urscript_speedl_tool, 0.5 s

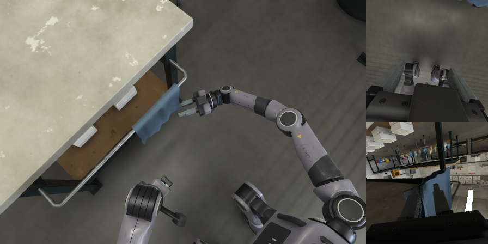R -13 962 290, -95 8 -30, 30 0 -95, 28. L -81 730 -40, 0 100 0, 67 0 74, 94. Camera 1521, 0 97 24, 100 0 0

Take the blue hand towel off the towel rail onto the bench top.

speedl(in_tool([0.000, 0.000, 0.001, 0.00, 0.00, 0.00]), a=5) # right
rq_move(204) # right
speedl(in_tool([0.000, 0.000, 0.000, 0.00, 0.00, 0.00]), a=5) # left
rq_move(0) # left
